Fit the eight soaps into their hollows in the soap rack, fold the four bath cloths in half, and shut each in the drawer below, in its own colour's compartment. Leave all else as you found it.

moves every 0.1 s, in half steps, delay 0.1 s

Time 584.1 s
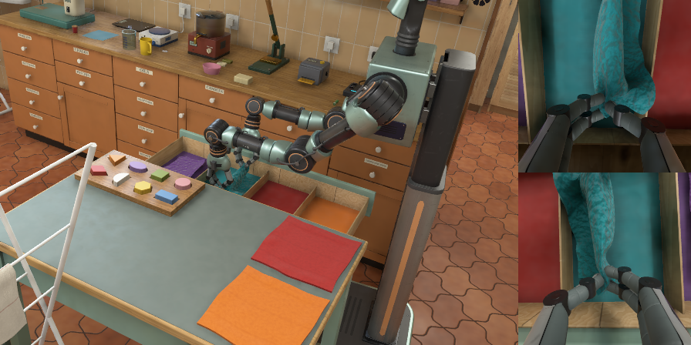C531 R510762700489595471410502543000t500492643i512507645m488508645e594705695 L487764657507599507589497454000t500508643i512492645m488494644e555699615

R472528513516502502500 L474528514495498515500
R470528513518502502500 L469528514493498514500
R469526514519504505500 L469526514496500516500
R467524514521504506500 L469520516500500517500
R473516511521502506500 L474516514501500515500
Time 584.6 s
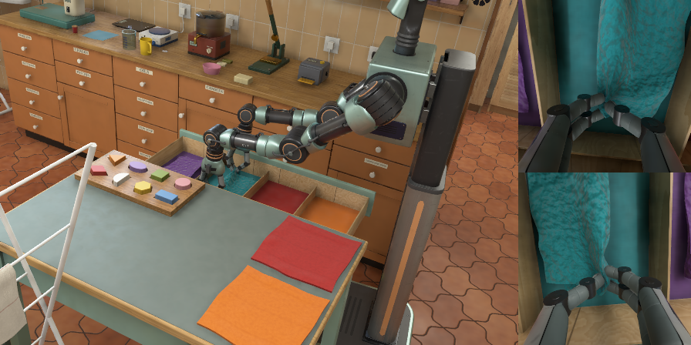C531 R501770704486598488411493544000t500492643i512507645m488508645e587700695 L478772661494600503589507455000t500508643i512492645m488494644e550693619

R478512509518500504500 L479512512504500512500
R485508507514500503500 L487508508504500508500
R490504505509502503500 L490504503502500505500
R495502502506500502500t500517491 L496500501
R500498500 L501498498501500503500
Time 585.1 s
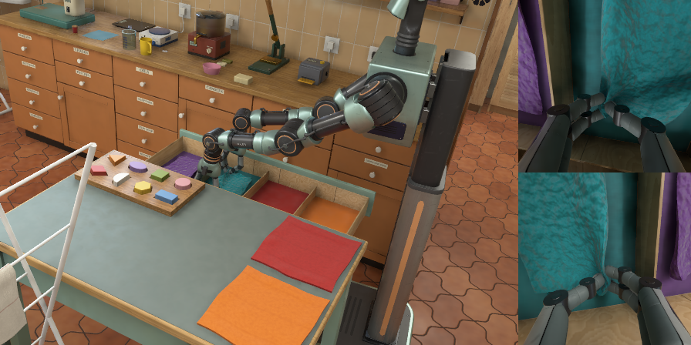C531 R496773707484599501411485544000t500492643i512507645m488508645e582696694 L473775664486599505588515455000t500508643i512492645m488494644e545688620

L503496499
hold
Rm500485493
hold
R502500501
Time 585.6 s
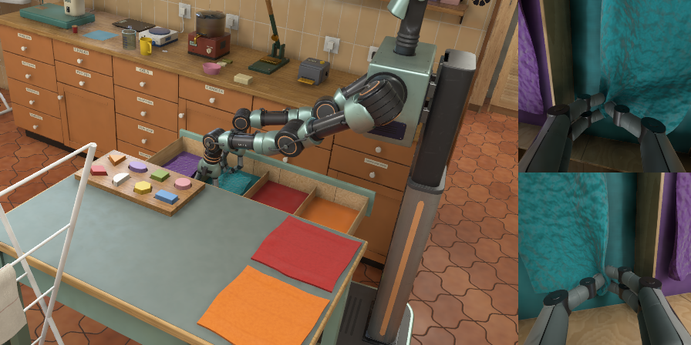C531 R496773707484599501411485543000t500492643i512507645m488508645e581695694 L473775664485599505588516455000t500508643i512492645m488494644e546689620

R504500501
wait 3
Rt500514492i500488494m500488494 Lt500485492i500513494m500510495
Rt500503498i500499498m500498498 Lt500497498i500502498m500500499
Rt500490502i500510501m500510501 Lt500510502i500491501m500488502
Rt500485502i500514501m500514501 Lt500515502i500486501m500485502
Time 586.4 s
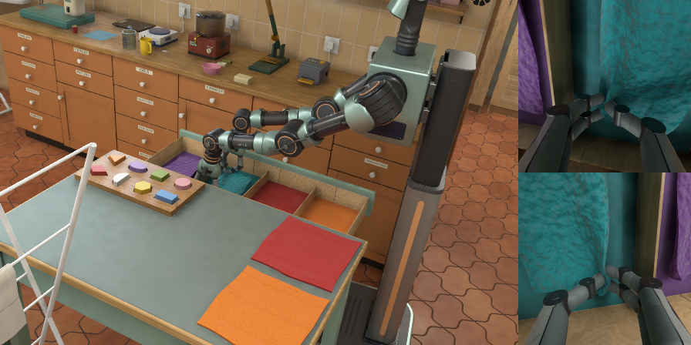C531 R496774707484599501411485543000t500492643i512509645m488509645e581695694 L473775664485599505588516455000t500508643i512491645m488493645e546689620

Rt500483503i500515502m500514502 Lt500516503i500485502m500484502
Rt500490502i500508501m500508501 Lt500512502i500491501m500491501
Rt500495501m500503500 Lt500508501i500497500m500497500
Rt500497501
R503496499497502501500 L505494498i500501500
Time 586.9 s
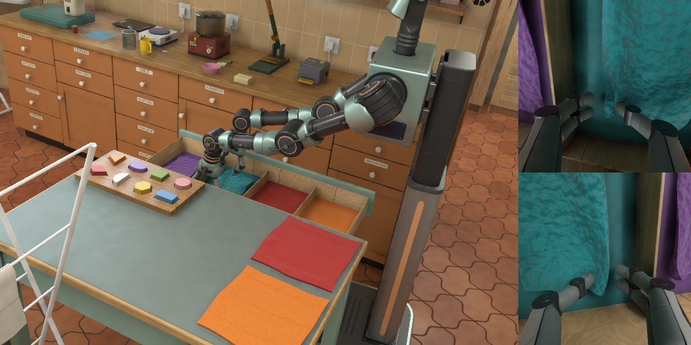C531 R496773707484599501411485543028t500477645i512522647m488522647e581695694 L473775664485599505588516455030t500525646i512477647m488477647e546688620

R503492499495500502500 L505488498
R503484499492500504500 L503480497503500499500t500501500
R503476499490500503500t500499500 L503472499t500499500
R504466499490500503500t500501500 L503464499505500498500t500497500
R504458501490500505500t500502499 L503456499508500496500t500496500
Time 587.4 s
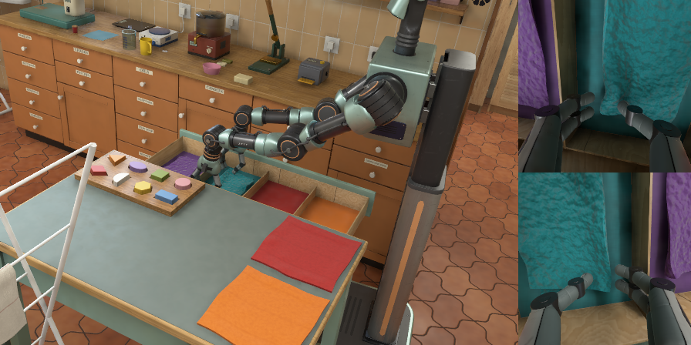C531 R496770707481598495412486544030t500475646i512522647m488522646e583697695 L473770664486599507588516455032t500527646i512478647m488478647e548691619

R501448503493498502500 L501450496506498496500
R499440504499496496500 L501444498502496494500
R494436504505494493500 L500442500500496494500
R494438504508494490500 L503440499498494495500
R494438504510494489500 L503438497494494494500
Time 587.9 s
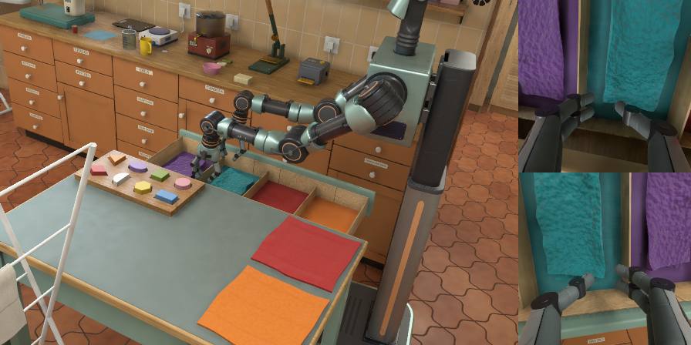C531 R495755708484598493410488542028t500477645i512522647m488522646e583697695 L473756664490599510590513458028t500523646i512478647m488478647e549693619

R494436504511492487500 L503438499492494493500
R494442504509492486500 L502442501491494495500
R492448504506494489500 L504448499493494495500
R495454502503496492500 L503452497493496495500
R497462501499496496500 L503462497495496496500
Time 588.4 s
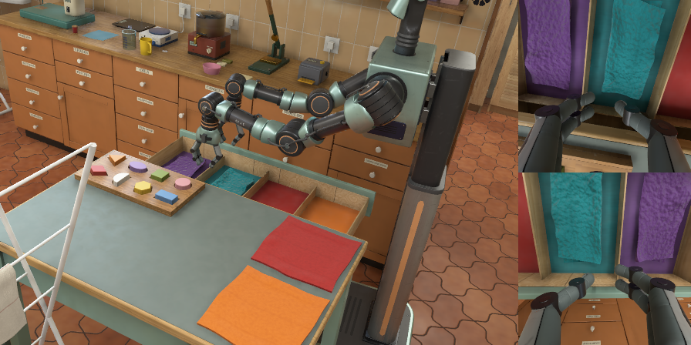C531 R493740709495600500407495535028t500477645i512522647m488522646e575688694 L473741663495600503593505463028t500523646i512478647m488478647e547689622

R498468499499496496500 L503470499494496498500
R499476502 L503478499
R502486501501498498500 L502486501498498499500
R502492501
hold
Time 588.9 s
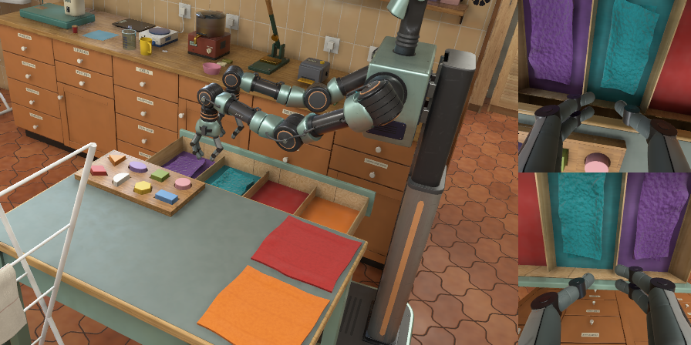C531 R492734710498600500406498533028t500477645i512522647m488522646e572684695 L473735663497600499594503465028t500523646i512478647m488478647e545685623

hold
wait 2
B497500500
B488502499
B474505497
B461508496
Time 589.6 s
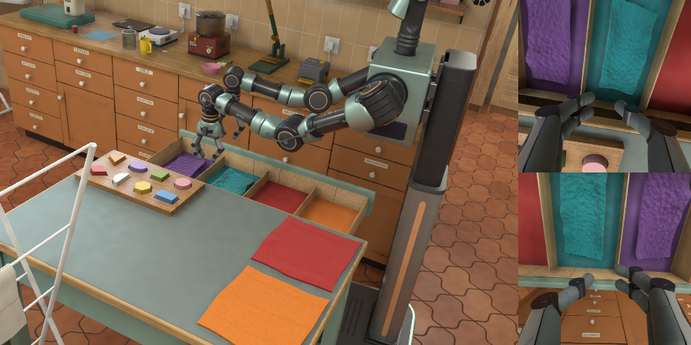C531 R494734709498600500406498533028t500477645i512522647m488522646e574684695 L475736662497600499594502465028t500523646i512478647m488478647e547685623

B451510496
B445511495
B441511495
B440511495
B442511495
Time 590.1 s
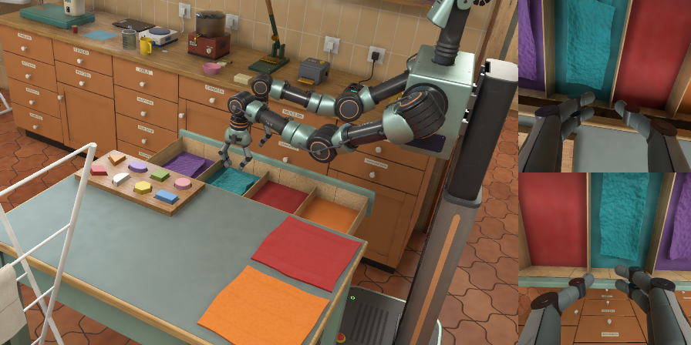C531 R522733695498600500406498535028t500477645i512522647m488522646e598684681 L502735649497600499593503464028t500523646i512478647m488478647e570686610

B448510495
B457509496
B468506497
B480504498
B492502499
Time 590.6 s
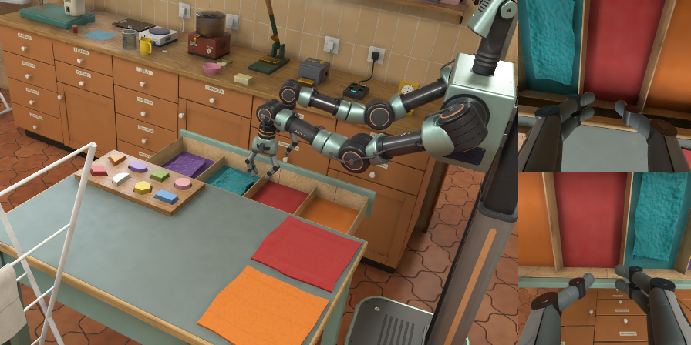C531 R544733684497600500407497536028t500477645i512522647m488522646e621684668 L524735638497600499592503462028t500523646i512478647m488478647e592685597

B497504499
B494510499
B488519498
B483526496
B479533495
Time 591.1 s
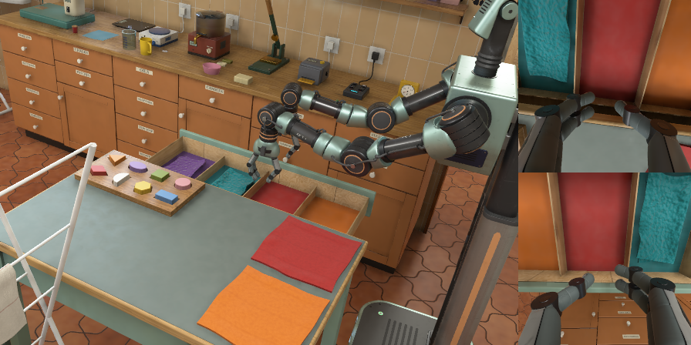C531 R545734681498600499407498537028t500477645i512522647m488522646e624684662 L524736635497600498592502462028t500523646i512478647m488478647e595685591

B475539495
B472544494
B470548493
B467553492
B464555492
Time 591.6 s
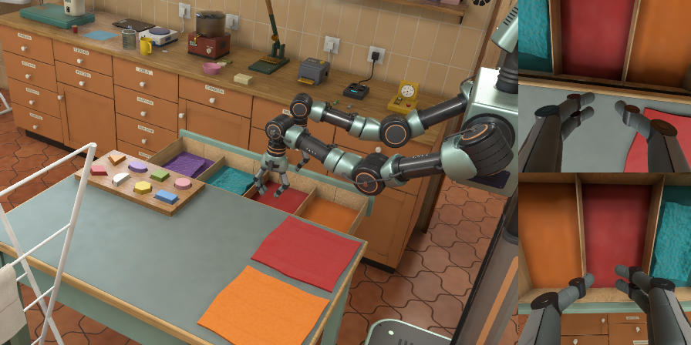C531 R552734654498600500408498539028t500477645i512522647m488522646e630684638 L530736609497600499591502459028t500523646i512478647m488478647e599685568

B464556492
B463558492
B462560492
B464557492
B465555492
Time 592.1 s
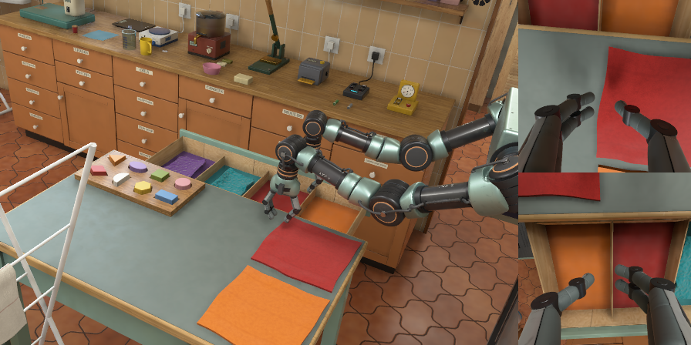C531 R560733620498600500409498542028t500477645i512522647m488522646e638684602 L537735576497600499590503457028t500523646i512478647m488478647e604685533

B466554492
B468550493
B471545494
B474540495
B478534495
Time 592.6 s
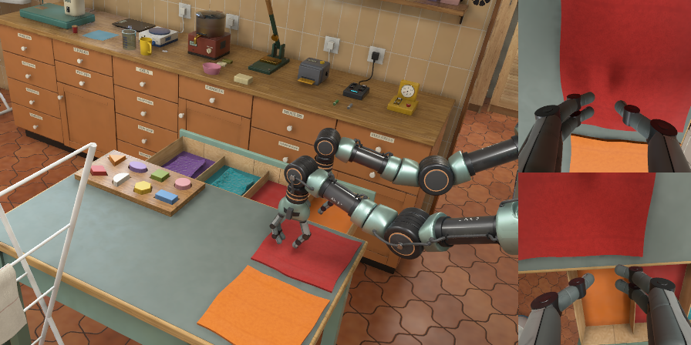C531 R566733591498600500410498544028t500477645i512522647m488522646e643684571 L542735548497600500589503454028t500523646i512478647m488478647e608685502

B482528496
B487521497
L503498503 B491515498
hold
hold
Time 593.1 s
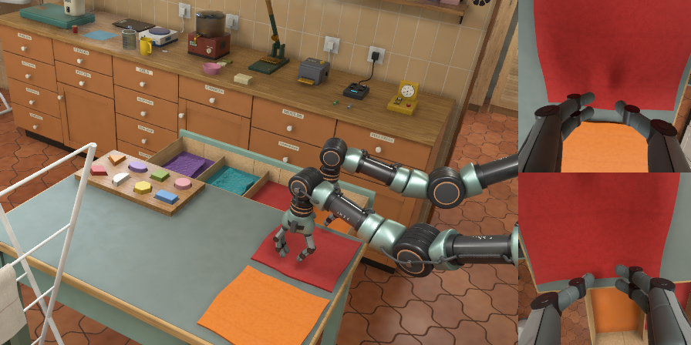C531 R569733578498600501411498545028t500477645i512522647m488522646e646684555 L544735535497600500588503453028t500523646i512478647m488478647e609685487

hold
hold
R503496497
hold
hold
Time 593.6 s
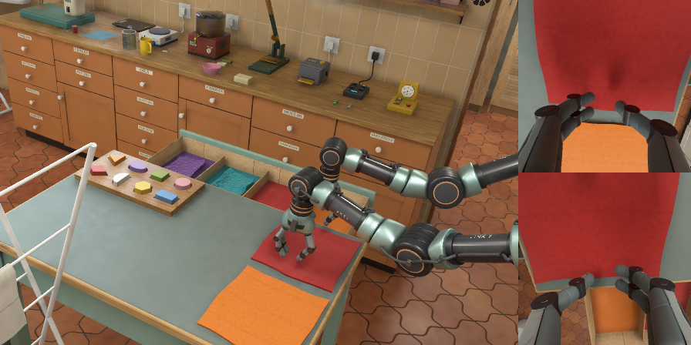C531 R568734579498600500411498545028t500477645i512522647m488522646e646684555 L544735536497600499588503453028t500523646i512478647m488478647e610685487

hold
hold
hold
R505500498t500498500i500502500m500502500 L503500497t500502500i500498500m500499500
R506504496t500493500i500507500m500507500 L506504496t500507500i500493500m500493500
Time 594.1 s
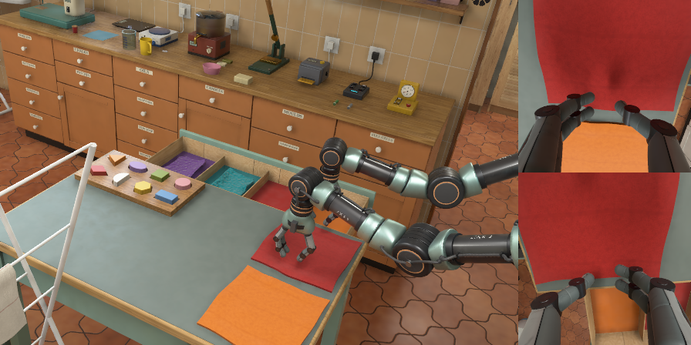C531 R568734579498600500411498545028t500477645i512522647m488522646e646684555 L544735536497600499588503453028t500523646i512478647m488478647e610685487

R506510494 L508510494
R509512493 L509514493m500495500
R509516493m500502500 L507516492500502500500
R510518491 L508516490
R510518489 L510518491
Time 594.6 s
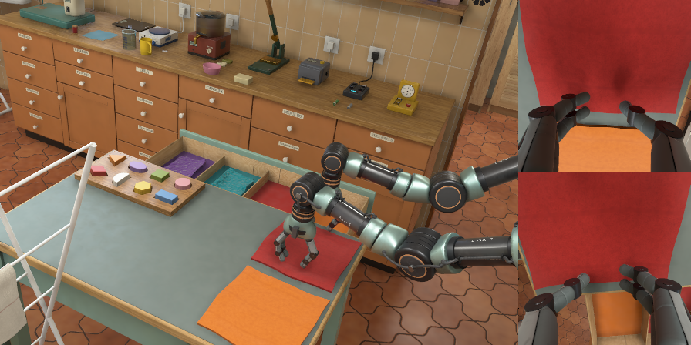C531 R570738578498600500411498545042t500470645i512529647m488529646e647686553 L545739534497600499588502452041t500530646i512471647m488471647e611688486

R510518491 L509518493
R508518494 L506518496
R504516499 L503516499
R502512501 L503512499
R502508501 L503508499
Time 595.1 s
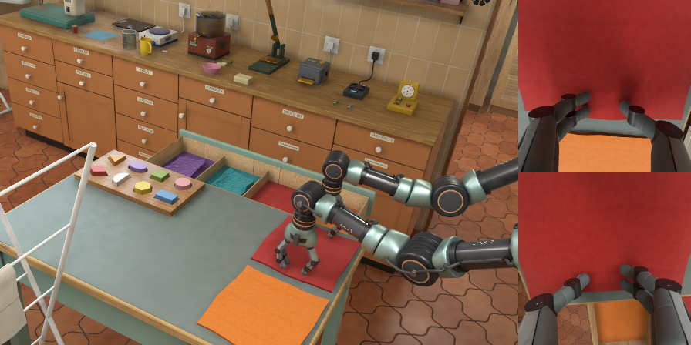C531 R571743576498600500411498545042t500470645i512529647m488529646e649689552 L546745533497600499588502452042t500530646i512471647m488471647e613690484

L503504499
R503502499
Rt500500501
Lm500499500
Rt500503501i500496500m500496500 Lt500496500i500504500m500504500
Rt500505500i500495500m500495500 Lt500495500i500505500
Rt500505500 Lm500505500
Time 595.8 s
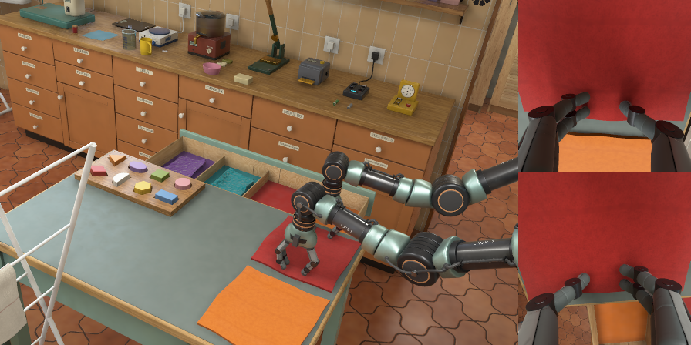C531 R571743576498600500411498545041t500470646i512528647m488528646e649688552 L546745533497600500588503452041t500530646i512472647m488472647e613690484

Rt500503500i500498500m500499500 Lt500494500i500505500m500505500
Rt500511497i500493498m500494498 Lt500490497i500507498m500507498
Rt500520493i500487496m500487496 Lt500481494i500515496m500514496
Rt500526490i500482494m500482494 Lt500475490i500520494m500519494
Rt500520492i500484495m500484495 Lt500481493
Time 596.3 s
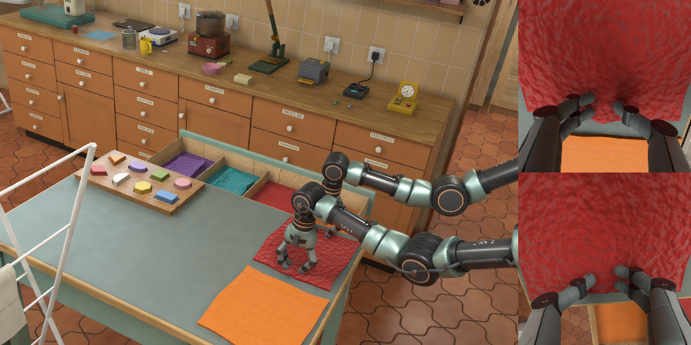C531 R571744576498600500411498545018t500484642i512519644m488519644e649688552 L546745533497600500588503452019t500517643i512481645m488481645e613690484

Rt500510497i500489498m500490498 Lt500490497i500511497m500510498
Rt500502502i500496501m500496501 Lt500498501i500504500m500505500
Rt500502501i500496500 Lt500497500
Rt500510497i500490497m500489497 Lt500489496i500510497m500512497
Rt500511495i500489496m500488496 Lt500488495i500512496m500513496
Rt500509497i500490497m500490497 Lt500489495i500511496m500512496
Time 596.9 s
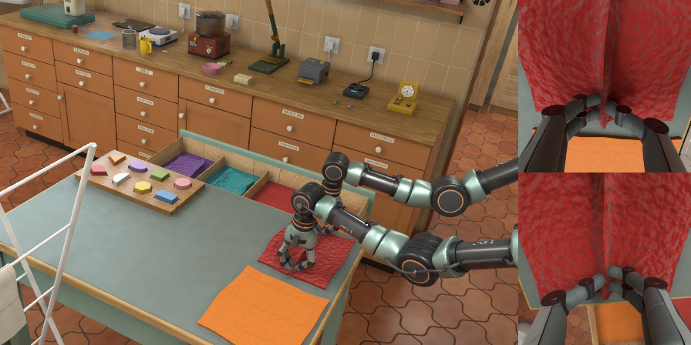C531 R571743576497600500411498545002t500493641i512511644m488512644e649689552 L546745533497600500588503452003t500508642i512489644m488488644e613690484

Rt500506498i500492498m500492498 Lt500491497i500509498m500510497
Rt500503500i500494499m500494499 Lt500495498i500506498m500507498
Rt500501500i500496499m500496499 Lt500497499i500504499m500505499
Rt500502500m500495499 Lt500496499i500505499m500506499
Rt500510496i500490496m500489496 Lt500489495i500510496m500512496
Rt500515493i500485494m500485494 Lt500484492i500514494m500515494
Rt500516492m500484493 Li500515494m500516494
Ri500485494 Lm500516493
Lt500484491
Ri500484493
hold
R504496499 L505496498
R505490498 L505490498
R505482498 L503482499
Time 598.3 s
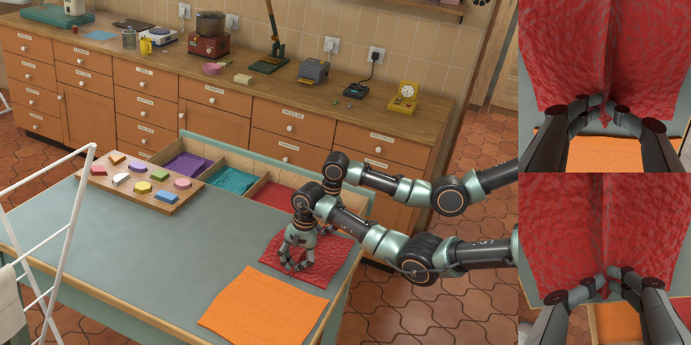C531 R571743576497600500411498545001t500493642i512510645m488511646e649689552 L546745533497600499588503452002t500508643i512490645m488489645e613690484

R503474499 L501474498
R500466500 L500466500
R499462502 L499462502
R497458503501502503500 L497458503
R496454505 L496454505501500503500
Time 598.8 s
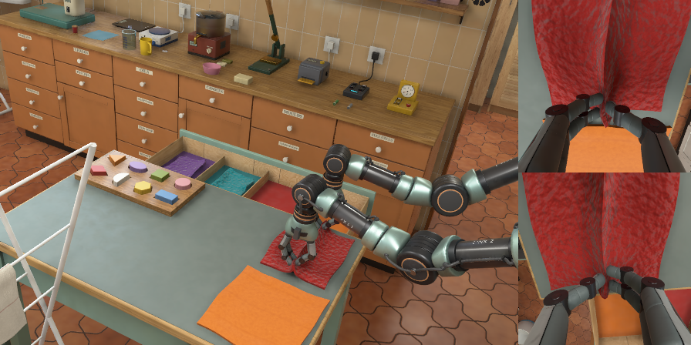C531 R571737576498600500411498545001t500493643i512510645m488511646e648688551 L546739533497600499588503452001t500508643i512491645m488489645e612689485

R496454505 L494454504
R494454504 L494454504
R493456502501500503500 L495454502
R493456502 L495454502501500503500t500484492
R492452504 L495454502
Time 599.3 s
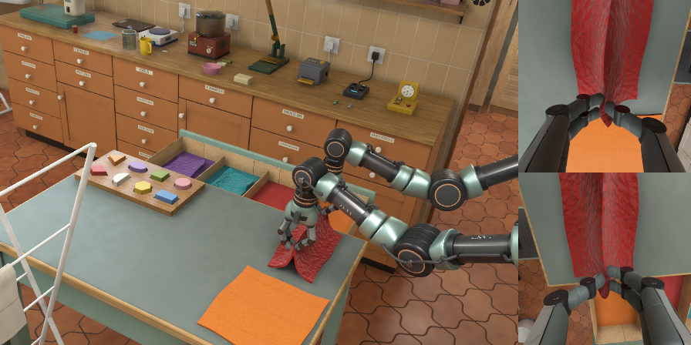C531 R569724578496600501411496546001t500493642i512510645m488511646e645684552 L544726535496600500588504452001t500508643i512491645m488489645e610685487

R492450504501500503500 L493452502
R493456502 L493456502501500503500
R496462501 L496462501m500516493
R496466501 L496466501
R497472501 L496472501i500514493
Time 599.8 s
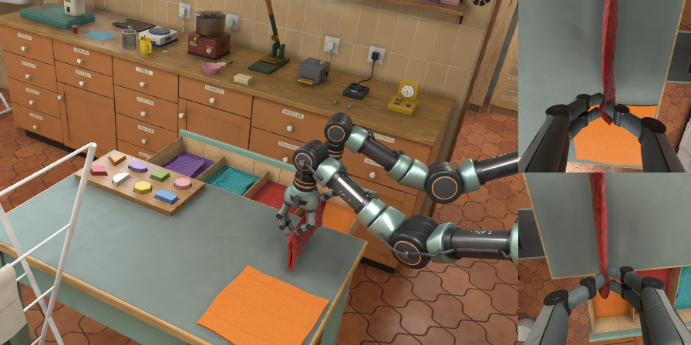C531 R566712579494600502411494546001t500493642i512510645m488511646e642679554 L542714536494600501588506452000t500507643i512491645m488489645e607681489

R499478502502500501500 L497478501
R501484503 L499486502
L500492500
R503496499
hold
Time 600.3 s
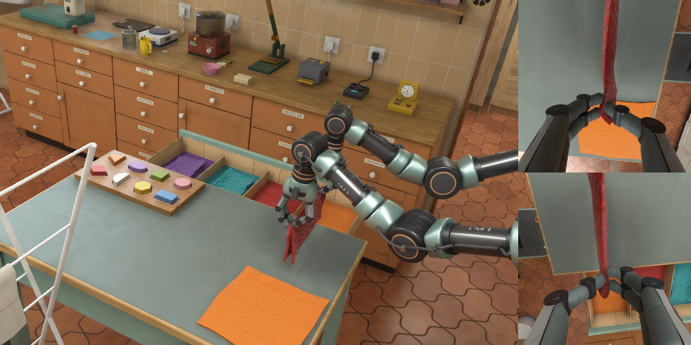C531 R565708579494600502411494546001t500493642i512510645m488511646e641676554 L541710536494600501588506452000t500507643i512491645m488489646e606678489

hold
R503498499499500502500
hold
hold
hold
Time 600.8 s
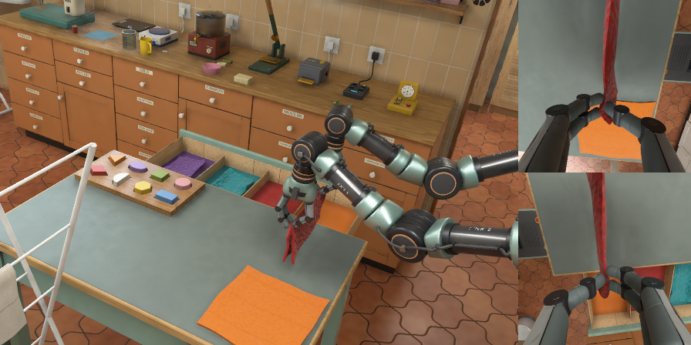C531 R565708579493600502411493546001t500493642i512510645m488511646e641677554 L540710536494600501588506452000t500507643i512491645m488489646e605678489

hold
B501499500
B503494501
B507485502
B511475504
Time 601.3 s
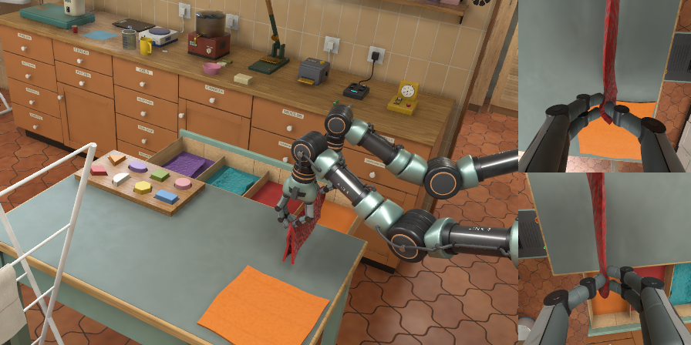C531 R565708579493600502411493546001t500493642i512510645m488511646e641677555 L540710537494600501588506453000t500507643i512491645m488489646e605678490

L504498508499500502500 B515467505
B518460506
B521454507
B524449508
B526444509
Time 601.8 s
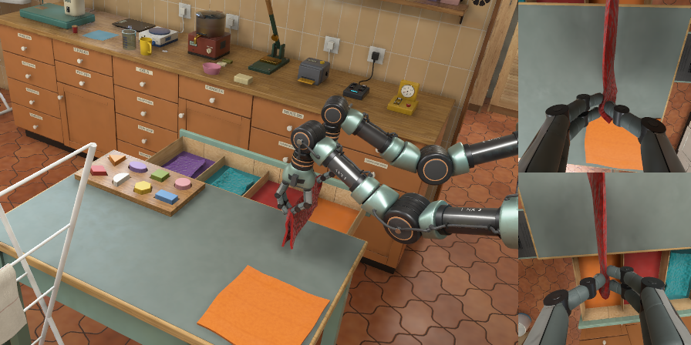C531 R565708598493600502410493544001t500493642i512510645m488511646e641676575 L541710555493600501589507454000t500507643i512491645m488489646e607678509

B527442509
B529438509
B529438509
B528438509
B527441509
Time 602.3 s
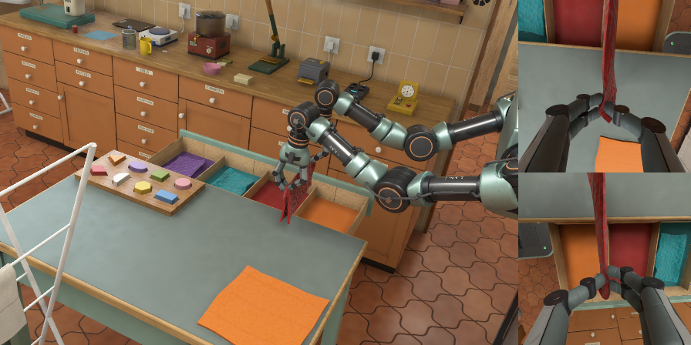C531 R563708625493600502409493541001t500493642i512510645m488511646e639676609 L540710581493600501590507457000t500507643i512491645m488489646e608678542

B527443509
B525447508
B522453507
B518460506
B515467505
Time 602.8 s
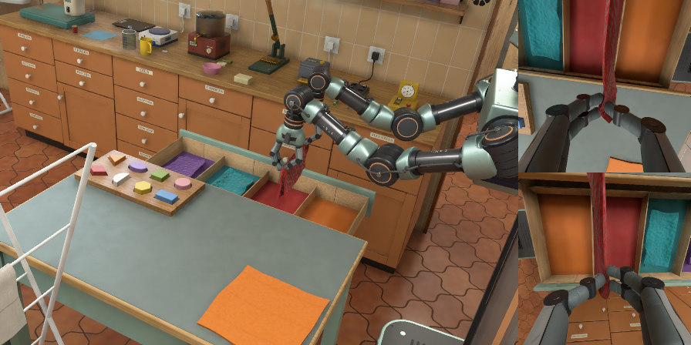C531 R559708658493600501408493538001t500493642i512510645m488511646e637677639 L538710613493600500592507460000t500507643i512491645m488489646e607678572

B511475504
Li500514494 B508483503
B504492502
B506496502
B516493504
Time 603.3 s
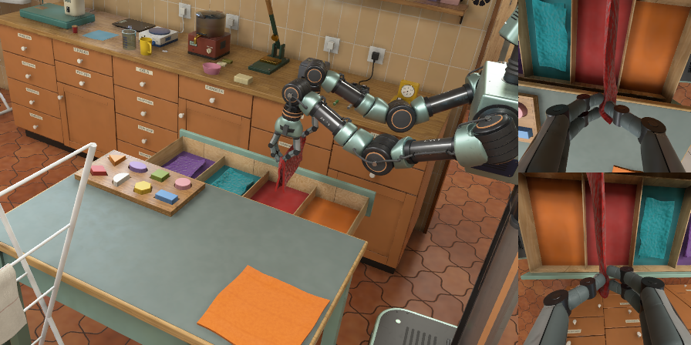C531 R558708670493600501407493537001t500493642i512510645m488511646e636677652 L538710625493600500592507462000t500507643i512491645m488489646e607678584

Lt500484491 B529487507
B540482510
Rt500516492 B543480511
B542480511
B535484509
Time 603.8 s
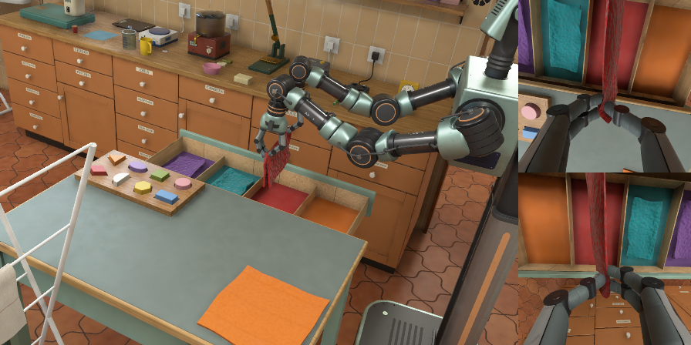C531 R543708678493600501406494534001t500493642i512510645m488511646e621676663 L524710632493600500593506464000t500508643i512491645m488489645e595677594

B522490506
Rm500483493 B508497503
hold
hold
hold
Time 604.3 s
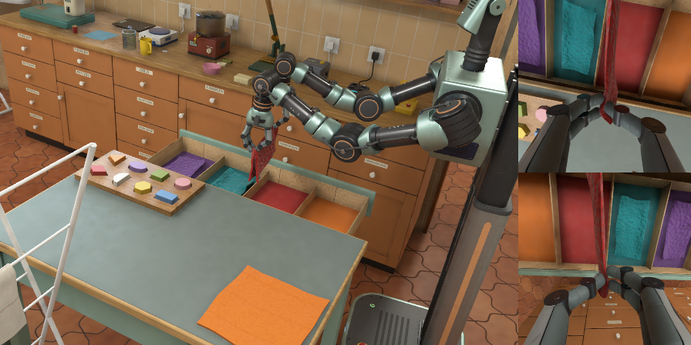C531 R534708683493600501406493532001t500493643i512510645m488511646e612677669 L516709637493600500594507466000t500508643i512491645m488489645e587679600

hold
hold
hold
hold
hold
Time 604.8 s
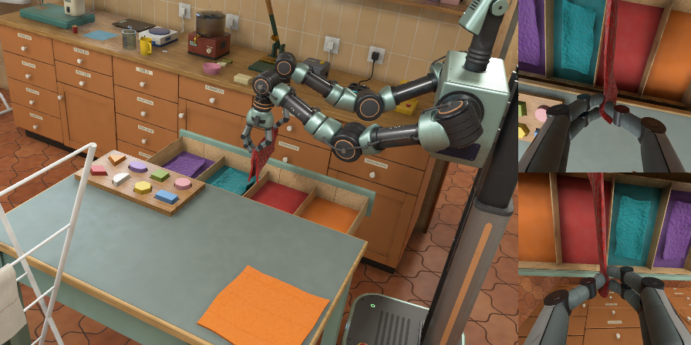C531 R534708683493600501406493532001t500493643i512510645m488511646e612676670 L515710637493600500594507466000t500508643i512491645m488489645e587678600

hold
hold
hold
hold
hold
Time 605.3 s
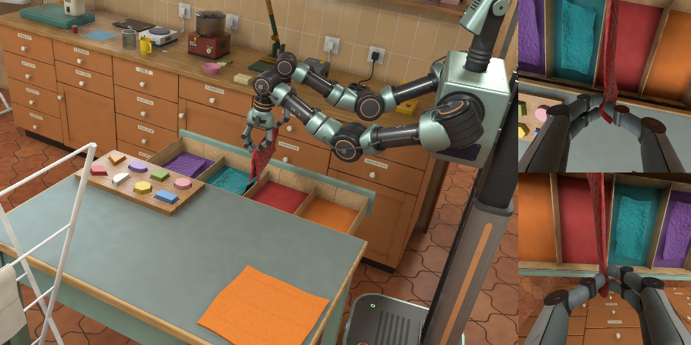C531 R534708683493600501406493532001t500493643i512510645m488511646e612677670 L516710637493600500594507466000t500508643i512491645m488489645e587678600

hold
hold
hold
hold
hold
